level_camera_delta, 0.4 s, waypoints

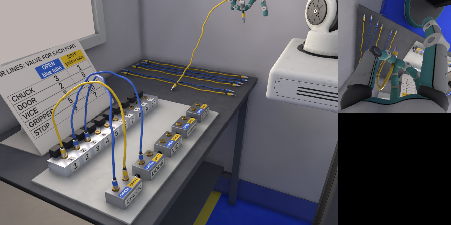R 290 212 1243, 0 100 0, -84 0 -54, 1, tips 0 -9 134, 90 -29 145, 5 4 131, -5 8 132, -89 -29 145. Base. Camera 1442, 0 47 88, 100 1 0

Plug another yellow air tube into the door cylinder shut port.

R499501502499500500499t500517483i500500500m491491489r509487488l500500500
